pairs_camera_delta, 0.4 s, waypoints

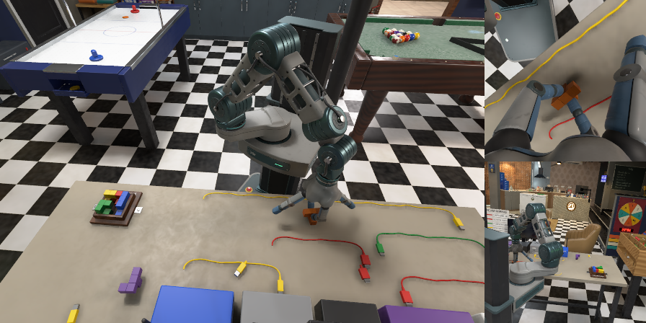R 229 159 760, -1 70 72, 8 71 -70, 17, tips 0 -18 158, 124 0 138, 0 18 158, -123 0 139. Base. Camera 695, 1 -69 -72

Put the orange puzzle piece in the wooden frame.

position x=-1 y=-9 z=-10 rotation rx=+0.2 ry=+0.2 rz=+0.1 grip=-15 thumb thumb_x=+0 thumb_y=+5 thumb_z=-2 index index_x=-10 index_y=+0 index_z=+7 middle middle_x=+0 middle_y=-7 middle_z=-3 ring ring_x=+9 ring_y=+0 ring_z=+7 | base forward=+0 left=+0 turn_left=+0.0
